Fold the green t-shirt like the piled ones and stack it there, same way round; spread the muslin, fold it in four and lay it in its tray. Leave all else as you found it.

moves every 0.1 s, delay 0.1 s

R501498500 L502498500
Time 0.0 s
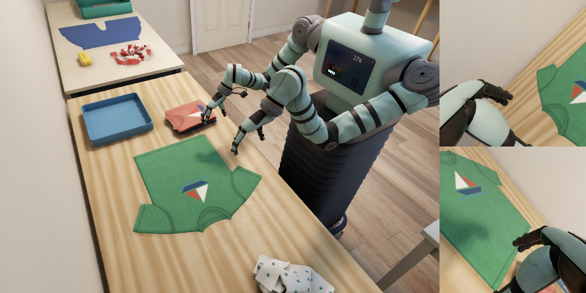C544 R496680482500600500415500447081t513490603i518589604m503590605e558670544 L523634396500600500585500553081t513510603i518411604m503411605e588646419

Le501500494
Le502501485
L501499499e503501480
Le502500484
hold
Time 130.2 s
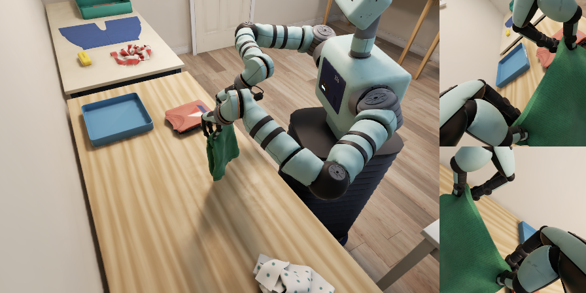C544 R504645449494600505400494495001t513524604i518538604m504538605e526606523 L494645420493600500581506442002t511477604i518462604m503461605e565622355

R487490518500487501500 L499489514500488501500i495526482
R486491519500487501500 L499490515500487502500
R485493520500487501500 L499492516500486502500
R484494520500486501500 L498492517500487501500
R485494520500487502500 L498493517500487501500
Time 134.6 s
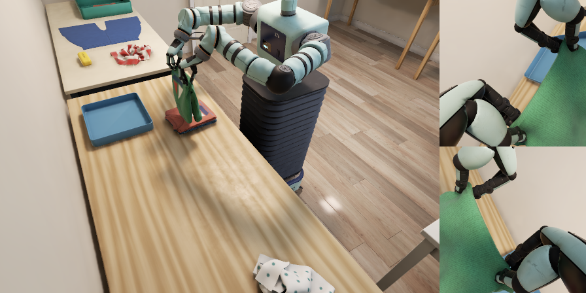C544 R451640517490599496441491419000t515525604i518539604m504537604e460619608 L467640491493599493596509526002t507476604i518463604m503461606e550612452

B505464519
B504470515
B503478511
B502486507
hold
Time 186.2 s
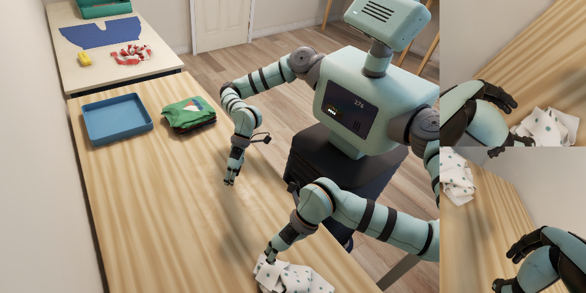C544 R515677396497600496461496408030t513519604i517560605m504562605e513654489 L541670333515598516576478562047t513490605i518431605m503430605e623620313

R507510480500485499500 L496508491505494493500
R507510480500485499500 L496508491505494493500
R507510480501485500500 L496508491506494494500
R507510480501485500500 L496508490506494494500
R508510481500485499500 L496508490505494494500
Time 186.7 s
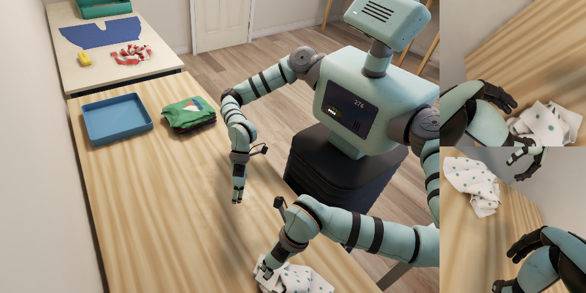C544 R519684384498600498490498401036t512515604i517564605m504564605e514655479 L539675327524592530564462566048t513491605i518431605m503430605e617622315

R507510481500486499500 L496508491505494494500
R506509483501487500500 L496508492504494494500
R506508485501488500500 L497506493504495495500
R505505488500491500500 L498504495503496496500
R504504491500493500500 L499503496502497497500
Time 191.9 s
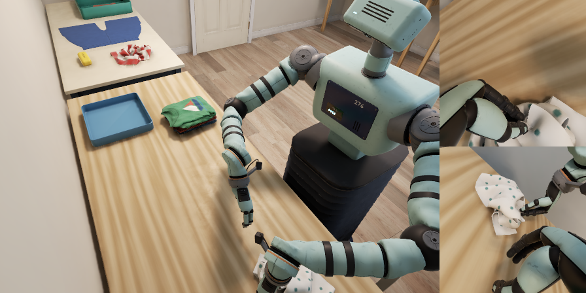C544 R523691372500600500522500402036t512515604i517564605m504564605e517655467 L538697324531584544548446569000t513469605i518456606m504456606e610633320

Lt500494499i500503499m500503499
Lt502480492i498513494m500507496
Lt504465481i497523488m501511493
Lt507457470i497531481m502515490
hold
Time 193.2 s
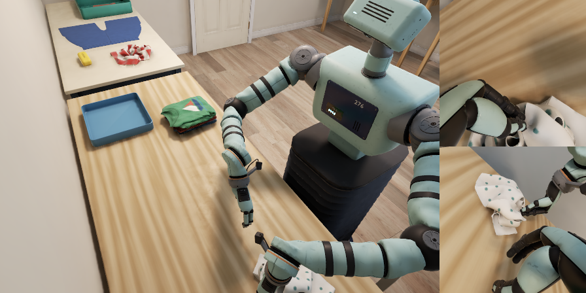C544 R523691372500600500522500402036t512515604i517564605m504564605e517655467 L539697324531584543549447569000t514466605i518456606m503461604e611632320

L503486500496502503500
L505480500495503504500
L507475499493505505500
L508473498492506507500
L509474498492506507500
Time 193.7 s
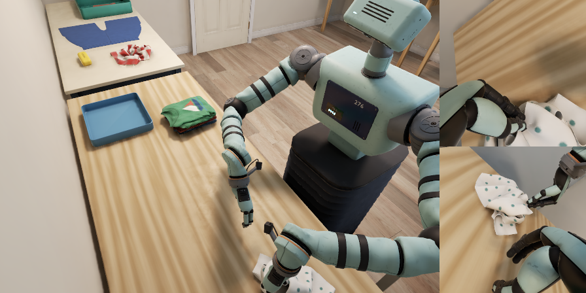C544 R523691372500600500522500402036t512515604i517564605m504564605e517655467 L541687322526592531559460570000t513466605i518456606m503462604e618626315

L509475498493507507500
L509475498493507508500
L510476498493507508500
L511478499493508507500
L510480499493508507500
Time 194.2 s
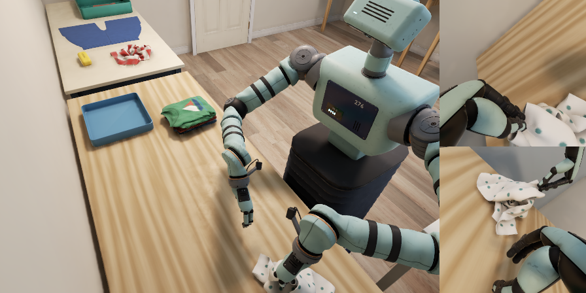C544 R523691372500600500522500402036t512515604i517564605m504564605e517655467 L546674320515598514573479566000t514466605i518456606m503462604e629620312

L509484499494506506500
L507488500496505505500
L505492500497503504500
L503494501498502502500
L502496501m501510493
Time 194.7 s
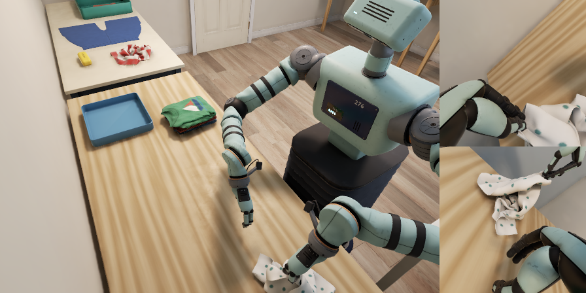C544 R523691372500600500522500402036t512515604i517564605m504564605e517655467 L549669319507600505579491561000t514465605i519456606m503463603e637618311

L501498501
hold
hold
hold
hold
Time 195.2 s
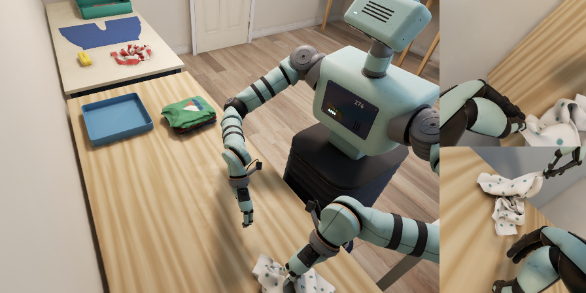C544 R523691372500600500522500402036t512515604i517564605m504564605e517655467 L549669319507600506579491560000t514465605i519456606m504464603e637618311

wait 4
R502499498
R504499494
R508499489499499500500
R511500484499498500500
R513501479500498500500
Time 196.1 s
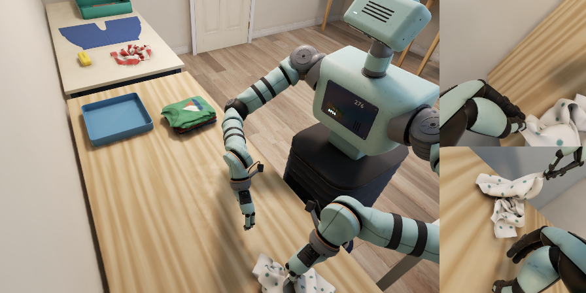C544 R526692368500600500523500403036t512515604i517564605m504564605e519655462 L549669319507600505579491560000t514465605i519456606m504464603e637618311

R514503476500498500500
R514505477499497500500
R512507480499497501500
R510509483499497501500
R508510485
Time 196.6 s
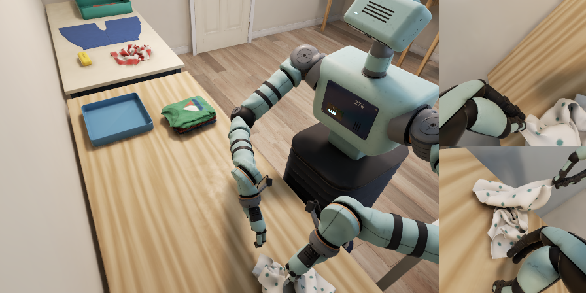C544 R533695355500600500528500404036t512515604i517564605m504564605e525654449 L549669319507600505579491560000t514465605i519456606m504464603e637618311

R507511488499499500500
R505514492500499500500
R503516495
R502515496
R501511498
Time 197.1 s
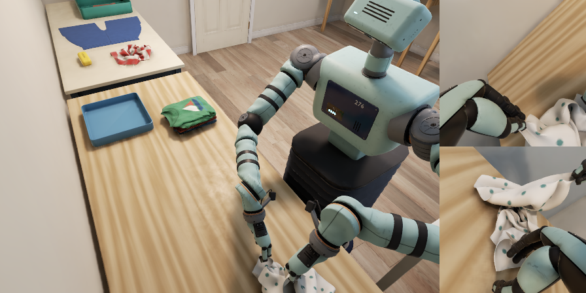C544 R536704349500600500530500405036t512515604i517564605m504564605e531656443 L549669319507600506579491560000t514465605i519456606m504464603e637618311

R500506500
hold
R501499502
hold
hold
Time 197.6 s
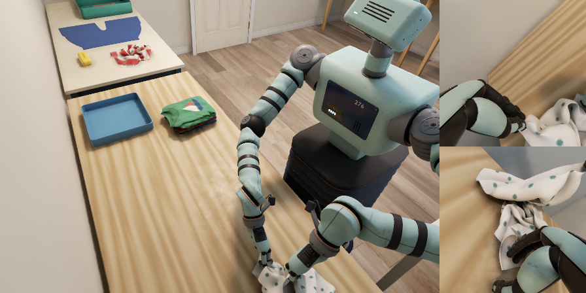C544 R536707348500600500530500405036t512515604i517564605m504564605e532657443 L549669319507600506579491560000t514465605i519456606m504464603e637618311

hold
R500499501
R500501501
R501501501
R501501502
R501502502
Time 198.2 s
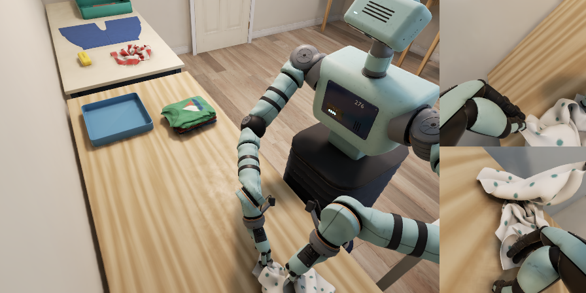C544 R536708348500600500530500405036t512515604i517563605m504564605e532657443 L549669319507600505579491560000t514465605i519456606m504464603e637618311

hold
R500502502i501501501
hold
Ri501502501m499501501
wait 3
Rt500505500i500495500m500495500
hold
Ri500494500m500495500
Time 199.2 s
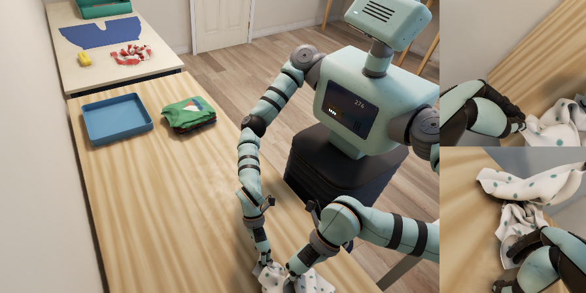C544 R536707348500600499530499405032t512517604i517562606m503562605e532657443 L549669319507600506579491560000t514465605i519456606m504464603e637618311

R500502503t500504500i500494500m500495500
R500501503i500494500m500495500
Rt500503500i500494500m500495500
Rt500503500i500494500m500495500
Rt500503500i500494499m500495500
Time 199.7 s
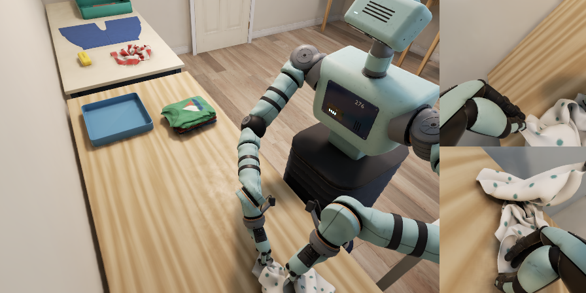C544 R536707348500600499530499405020t513522604i517555606m503554605e532657443 L549669319507600506579491560000t514465605i519456606m504464603e637618311

Rt500504500i500493499m500495500
Ri500494500m500495500
Rt500504500m500495500
Rt500504500i500495500m500495500
Rt500504500i500494500m500495500
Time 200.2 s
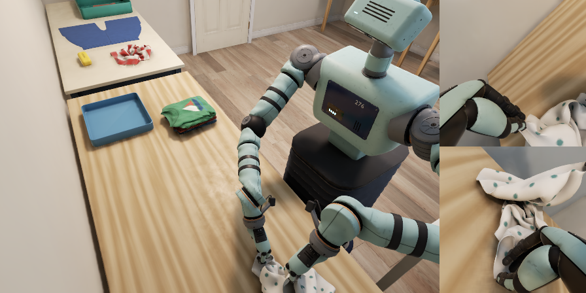C544 R536707348500600499530499405008t513527604i517548606m503547605e532657443 L549669319507600506579491560000t514465605i519456606m504464603e637618311

Rt500504500i500494499m500495500
Rt500504500i500494499m500495500
Rt500504500i500495498m500495500
Rt500505500
R500502502t500505500m500498500
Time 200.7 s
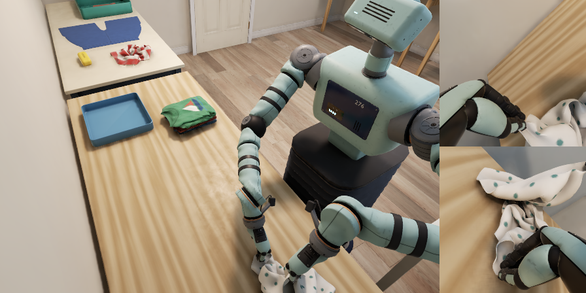C544 R536707348500600500530500405000t513531605i517540605m503539605e532657443 L549669319507600506579491560000t514465605i519456606m504464603e637618311

R500502502t500506500
Rt500507499
R500501502t500508499
hold
Ri500498500
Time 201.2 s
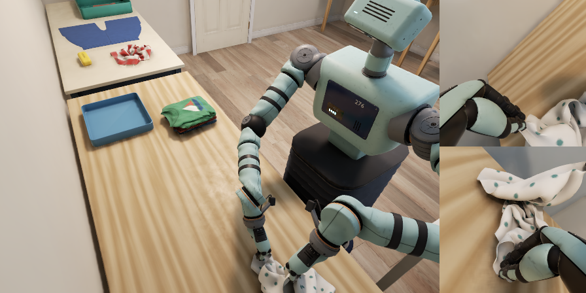C544 R536707349500600500530500405000t513534606i518542605m503538605e532657443 L549669319507600505579491560000t514465605i519456606m504464603e637618311

R500502501t502521492i499489496m501494497
Rt504536482i497479489m502489494
R500501501t507545470i496471482m502486491
Ri495472482
hold
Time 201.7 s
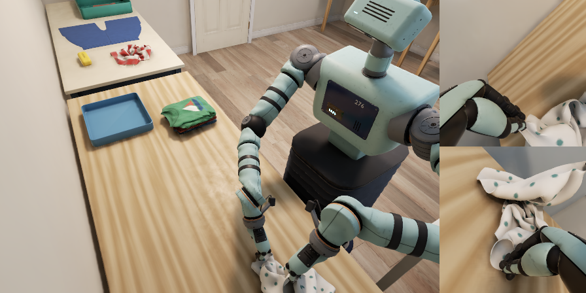C544 R536708348500600500530500405000t512545603i518540605m504534603e532657442 L549669319507600506579491560000t514465605i519456606m504464603e637618311

Rt509531476
Rt509529478m501493495
hold
Rt508527479
Ri496477485
R501499502
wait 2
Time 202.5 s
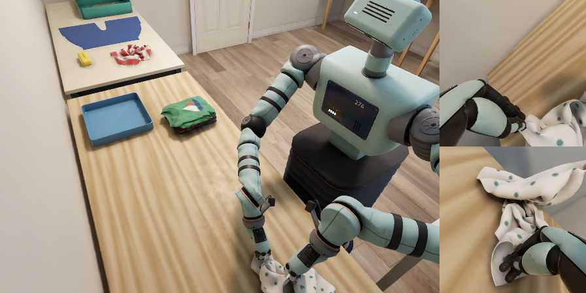C544 R536708348500600500530500405000t511552600i518537604m504531601e532657443 L549669319507600506579491560000t514465605i519456606m504464603e637618311

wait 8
Ri496477484
hold
hold
hold
Ri497479485
hold
hold
Ri497479486
Rt508524482i497481488m501495496
R500497502t505507495i499495497m499507501
R500495501t503481504i500514502m498522504
R501492501t502465505i501523502m499528504
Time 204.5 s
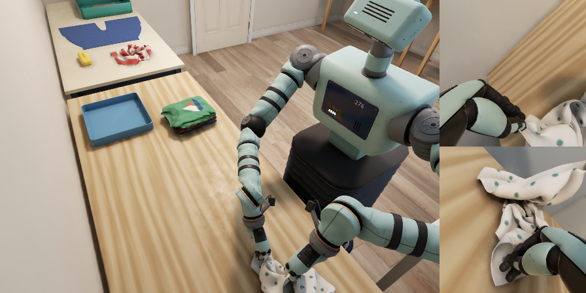C544 R535707348500600500530500405000t511552598i518539603m504535600e532657443 L549669319507600506579491560000t514465605i519456606m504464603e637618311

R501490501i501519502m499526505
R500489502t501466508i501522504m499521507
R500490502500499500500i502524505m499520508
R500492501t500468508i502524507
R501494501i503524508m498520509
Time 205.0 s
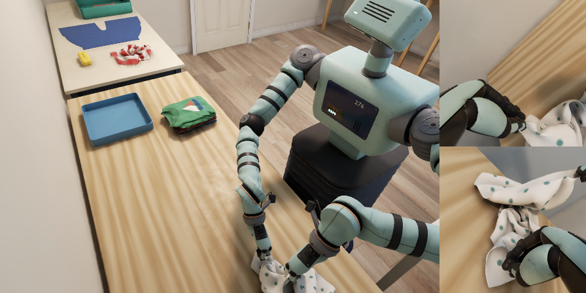C544 R536703348500600500531500405000t512548596i518539599m504538595e531655443 L549669319507600506579491560000t514465605i519456606m504464603e637618311

Rt499467507
hold
Rt498468507i504526509
Rt498469507
Rt497470506i505526510m497521510
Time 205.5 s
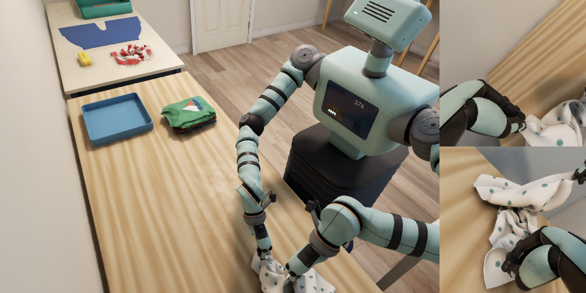C544 R536703348500600500531500405000t512545595i517536599m504537594e531655443 L549669319507600506579491560000t514465605i519456606m504464603e637618311

Rt497471506
Rt496471506i506527509m497521511
Rt497481503i501511501m499517506
Rt500493501
Rt502498502i498502499m501505501
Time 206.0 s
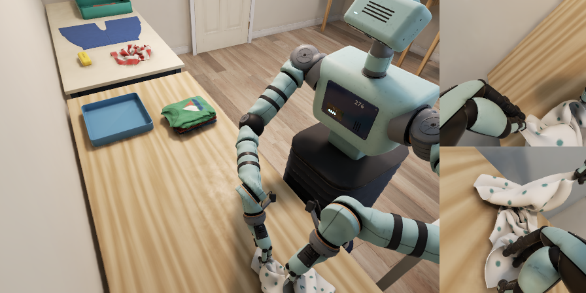C544 R536703348500600500531500405033t509516601i522563608m502561606e531655443 L549669319507600506579491560000t514465605i519456606m504464603e637618311

Ri498500499
R500499501i498500499m501500500
R500499500499501500500t501500501i498500499
R501500499498501500500t501500501
R501503498497501499500t501500501i499500499
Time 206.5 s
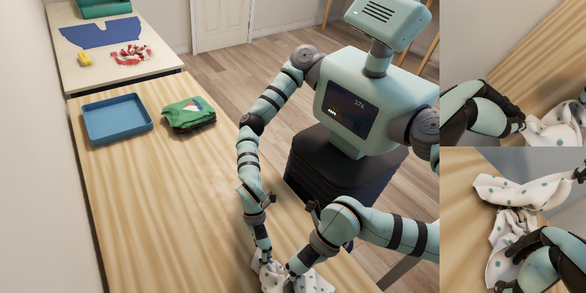C544 R536703348500600499530499405034t511516603i519563607m503563606e531656443 L549669319507600506579491560000t514465605i519456606m504464603e637618311

R501505497497501499500
R502505497498501500500t502501501i499500499m501500499
R502505498499501500500
R501504499
R501502500
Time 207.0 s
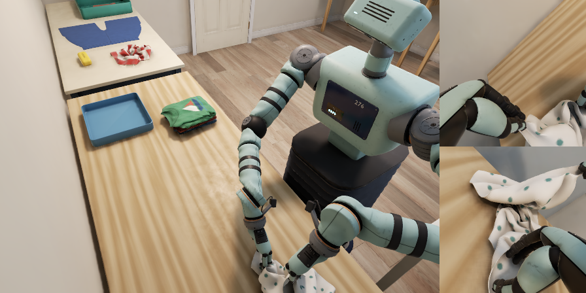C544 R536707346501600496528496404033t513516604i518562605m504562605e533657442 L549669319507600506579491560000t514465605i519456606m504464603e637618311

R501500501
hold
R500499502
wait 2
R500500501t499499500
R501501501
hold
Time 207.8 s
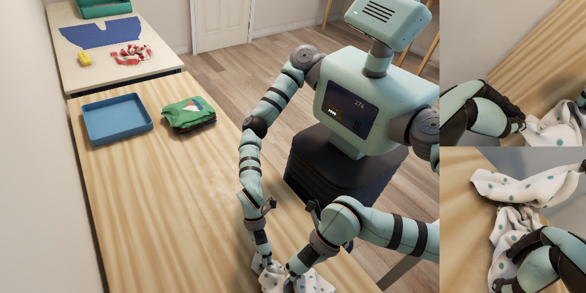C544 R536707345501600496528496404033t513516604i518562605m504563605e534657441 L549669319507600506579491560000t514465605i519456606m504464603e637618311

R500501502
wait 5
Rt500503500i500495500m500496500
Rt500504500
Ri500495500m500496500
Rt500504500i500494500m500496500
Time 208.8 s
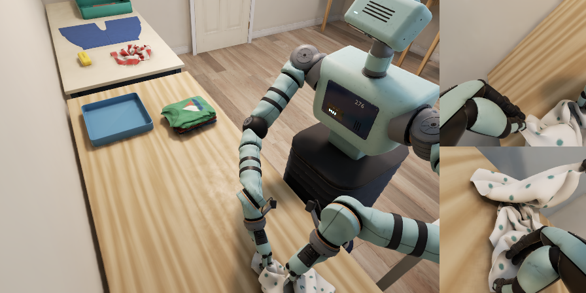C544 R536707346501600496528496404028t513518604i518559605m504559605e534657441 L549669319507600505579491560000t514465605i519456606m504464603e637618311

Rt500504500i500494500m500496500
Rt500504500i500494500m500496500
Rt500504500i500494499m500496500
Rt500505500i500494499m500496500
Rt500505500i500494500m500496500
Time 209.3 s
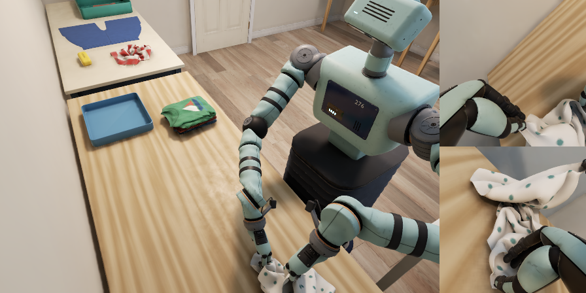C544 R536707346501600496528496404018t513521604i518551605m504553605e534657441 L549669319507600506579491560000t514465605i519456606m504464603e637618311

Rt500505500m500496500
Rt500505500i500495500m500496500
Rt500505500i500494499m500496500
Rt500505500i500494499m500495500
Rt500505500i500494499m500495500
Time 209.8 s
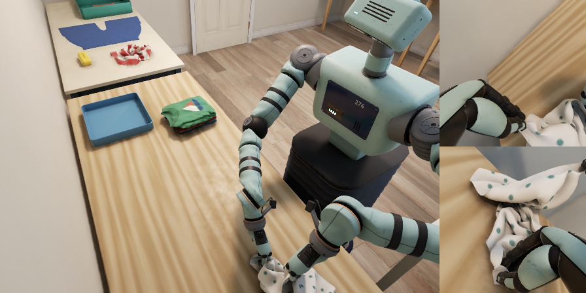C544 R536707345501600496528496404005t513528605i518544605m504548605e534657441 L549669319507600506579491560000t514465605i519456606m504464603e637618311

Rt500506500m500495500
R501502501t500506500i500496499m500495500
R501502501t500502499m500494499
hold
R500502502t502519494i498489495m500495497
